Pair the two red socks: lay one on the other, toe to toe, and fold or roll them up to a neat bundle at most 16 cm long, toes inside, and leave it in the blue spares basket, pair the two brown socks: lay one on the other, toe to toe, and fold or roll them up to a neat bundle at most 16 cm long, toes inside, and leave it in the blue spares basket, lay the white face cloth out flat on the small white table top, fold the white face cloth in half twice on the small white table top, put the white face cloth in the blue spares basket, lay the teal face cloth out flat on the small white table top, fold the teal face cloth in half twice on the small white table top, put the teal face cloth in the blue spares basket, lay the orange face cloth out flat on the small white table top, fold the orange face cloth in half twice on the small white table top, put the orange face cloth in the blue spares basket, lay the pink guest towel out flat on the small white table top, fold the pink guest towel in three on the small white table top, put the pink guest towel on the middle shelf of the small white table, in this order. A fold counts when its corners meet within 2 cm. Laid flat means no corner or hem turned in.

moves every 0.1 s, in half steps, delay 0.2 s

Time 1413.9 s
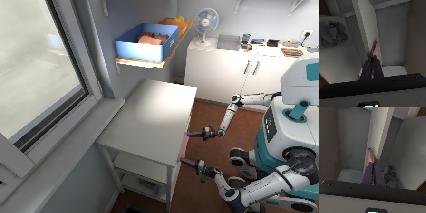C541 R554769466402521506521598502008e653706500 L532769408420519556483402509008e584707318

R508456497e504476521 L508458497
R510454497e508476521 L510454497
R510454499e510478519 L511452495500500500500
R512454497e512478519 L511454493
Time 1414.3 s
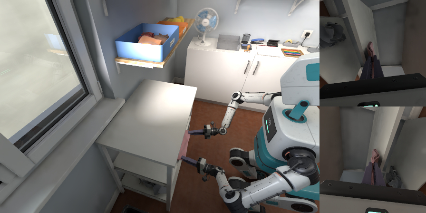C541 R556761465402521506521598502008e654702504 L534761407420519556483402509008e581702315

R514456498e512478519 L513456495500500500500
R515456496500500500500 L514454498
R517456494498500498500 L514452498498500500500
R519458494498500498500 L519454496498500498500
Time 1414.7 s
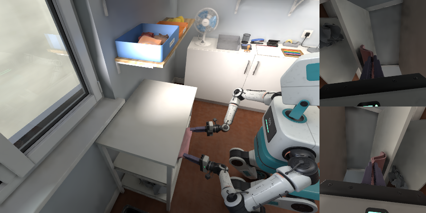C541 R559751465402521506521598502008e657697508 L537751406420520556482402509008e580697310

R521460492500500498500 L521458492498500498500
R525462491500500496500 L523462492498500496500
R525464491501500494500 L525466493498500496500e495478487
R521472492498500496500 L523472492496500496500
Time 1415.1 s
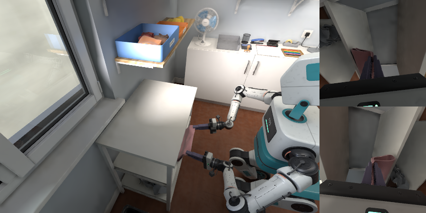C541 R564742463403524506524597501008e660692512 L541741405420523556480403511008e579693306

R517480496498500498500 L517480494
R508488497500500498500 L508490497
hold
L500500500
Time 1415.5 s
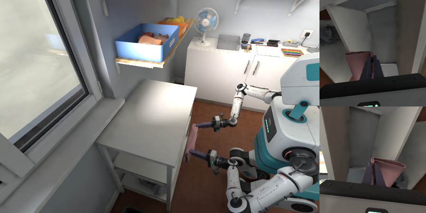C541 R568736462404527505527596501008e663689514 L545736403421526556477403513008e579689303

hold
hold
hold
hold
